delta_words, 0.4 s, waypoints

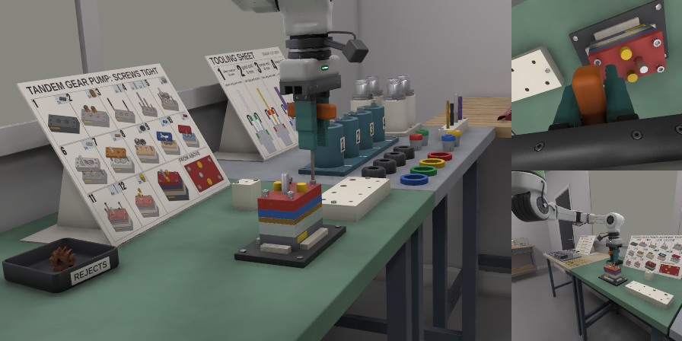R 77 172 980, 0 100 0, -60 0 -80, 21. Base. Camera 1169, -1 21 98, 100 6 0

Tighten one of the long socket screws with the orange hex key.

R left 3 down 1 near 1 cw 55 close 21 B500500500
